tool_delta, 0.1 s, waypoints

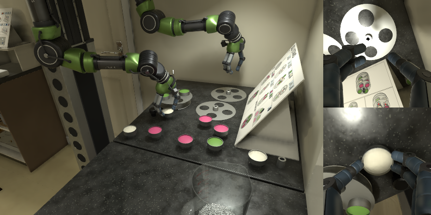R -8 456 814, 0 100 0, -85 0 -53, 45, tips 0 -31 145, 12 31 147, -12 30 147. L 327 366 1015, 0 100 0, 87 0 49, 37, tips 0 27 145, 12 -27 146, -12 -27 146. Base. Camera 1353, -4 48 88, 100 7 0

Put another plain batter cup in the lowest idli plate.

R499497465500500500485t500512497i500489498m500489498 L500500499500500500499t500501500i500500500m500499500 B500500500
